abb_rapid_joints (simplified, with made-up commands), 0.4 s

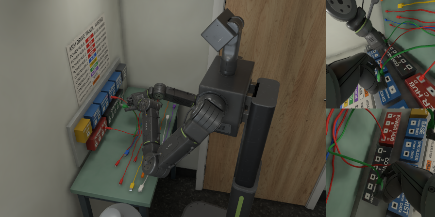R joints 10 15 -18 106 1 -51 -47, 582 -181 982, 64 -47 -60, 59 81 0, 6, tips 15 25 91, 16 50 92, 5 38 53, -9 36 47, -18 36 43. L joints 31 17 -55 112 -5 -58 -31, 544 -24 1065, 87 21 -45, -23 97 1, 6, tips 14 -26 91, 15 -52 92, 5 -38 53, -9 -36 47, -19 -35 42. Torso joints 855. Base. Camera -97 1036 1975, 30 -74 -60, -93 -37 0
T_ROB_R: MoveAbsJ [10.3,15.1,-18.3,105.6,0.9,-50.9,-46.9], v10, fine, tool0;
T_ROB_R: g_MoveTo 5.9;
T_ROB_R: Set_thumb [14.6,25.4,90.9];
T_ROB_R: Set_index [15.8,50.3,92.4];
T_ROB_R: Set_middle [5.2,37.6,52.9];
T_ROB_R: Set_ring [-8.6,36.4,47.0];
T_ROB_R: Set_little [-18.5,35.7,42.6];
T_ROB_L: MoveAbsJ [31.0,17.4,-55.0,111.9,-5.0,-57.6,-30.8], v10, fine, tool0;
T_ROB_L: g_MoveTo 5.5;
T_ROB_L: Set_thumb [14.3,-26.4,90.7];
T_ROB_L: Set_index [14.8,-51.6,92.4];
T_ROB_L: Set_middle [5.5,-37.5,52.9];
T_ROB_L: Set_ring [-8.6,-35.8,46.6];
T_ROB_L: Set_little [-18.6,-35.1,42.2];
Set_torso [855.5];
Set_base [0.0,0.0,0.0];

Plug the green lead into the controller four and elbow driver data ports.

T_ROB_R: MoveAbsJ [19.8,25.9,-26.6,93.1,31.9,-42.7,-61.8], v150, fine, tool0;
T_ROB_R: g_MoveTo 0.0;
T_ROB_R: Set_thumb [15.5,40.4,83.9];
T_ROB_R: Set_index [17.5,37.3,84.3];
T_ROB_R: Set_middle [5.1,37.6,52.9];
T_ROB_R: Set_ring [-9.1,35.8,46.5];
T_ROB_R: Set_little [-18.2,35.7,42.6];
T_ROB_L: MoveAbsJ [39.4,10.5,-55.5,98.8,8.5,-56.8,-34.5], v150, fine, tool0;
T_ROB_L: g_MoveTo 0.0;
T_ROB_L: Set_thumb [16.3,-38.5,84.7];
T_ROB_L: Set_index [16.8,-40.6,86.4];
T_ROB_L: Set_middle [5.5,-37.6,52.8];
T_ROB_L: Set_ring [-9.0,-35.2,47.2];
T_ROB_L: Set_little [-18.3,-35.1,42.1];
Set_base [0.1,0.0,0.0];
